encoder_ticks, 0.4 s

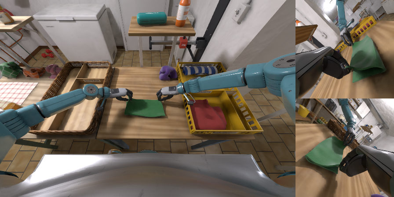R joints 91 32 -134 83 19 24 53, 468 -87 41, 5 30 -95, 14 94 31, 0, tips 16 42 122, 21 56 125, 4 53 123. L joints 48 48 -72 91 117 -27 -70, 468 122 43, 14 -37 -92, -32 86 -39, 1, tips 16 -40 123, 21 -55 124, 4 -56 124. Torso joints 340. Base. Head 0 57. Camera 127 0 582, 54 0 -84, 0 -100 0
3080,2412,528,2998,2259,2322,2653,0,16,42,122,21,56,125,4,53,123,2596,2594,1231,3080,3383,1738,1249,1,16,-40,123,21,-55,124,4,-56,124,340,0,0,2048,2049,2700

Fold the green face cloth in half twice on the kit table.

3092,2470,553,3067,2276,2305,2652,0,16,49,120,21,49,122,4,53,123,2578,2642,1255,3140,3410,1729,1256,0,16,-48,120,20,-49,122,4,-54,123,340,0,0,2048,2049,2700
